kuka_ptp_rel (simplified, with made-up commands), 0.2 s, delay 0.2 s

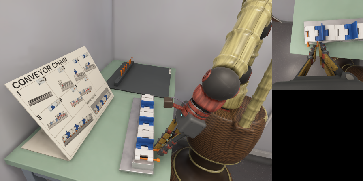R joints -71 1 43 83 -27 44 -104, 315 540 58, 37 8 -93, 22 -98 0, 8. Torso joints 104. Camera 310 915 485, 24 -83 -51, -95 -32 6

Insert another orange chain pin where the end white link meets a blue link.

GRIP(22.4)
